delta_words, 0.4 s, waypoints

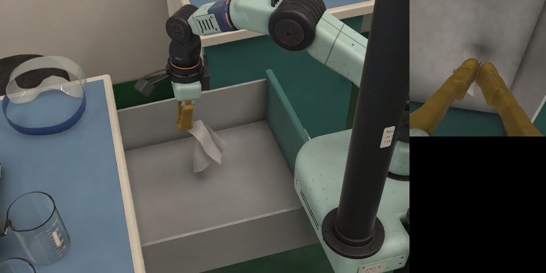R -94 716 760, -11 99 -2, -19 0 98, 2. Camera 889, -5 71 70, 100 7 0

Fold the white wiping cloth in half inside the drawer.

R up 8 near 8 ccw 3 tipright 1 close 2
